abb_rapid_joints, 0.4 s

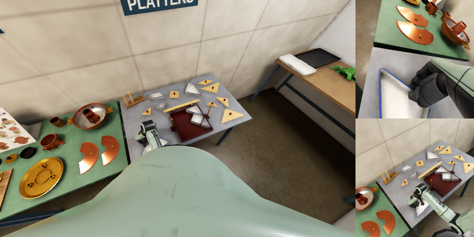R joints -26 2 100 17 -88 -48, 433 235 843, -7 -24 -97, 25 94 -25, 0, tips 20 45 148, 29 63 149, 11 63 149, -13 52 68. Torso joints 750. Base. Camera 100 -1 1716, 53 -1 -84, -1 -100 0
MoveAbsJ [-25.6,2.3,100.1,16.9,-87.7,-48.1], vmax, fine, tool0;
g_MoveTo 0.0;
Set_thumb [20.2,45.2,147.8];
Set_index [29.0,62.6,148.6];
Set_middle [10.8,62.5,149.2];
Set_ring [-13.5,52.1,67.7];
Set_torso [750.2];
Set_base [0.0,0.0,0.0];

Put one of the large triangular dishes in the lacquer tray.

MoveAbsJ [-26.3,3.0,101.0,15.7,-89.8,-47.0], vmax, fine, tool0;
Set_thumb [22.2,76.2,133.8];
Set_index [26.9,50.1,142.9];
Set_middle [5.8,45.5,139.2];
Set_ring [-13.4,52.2,67.7];
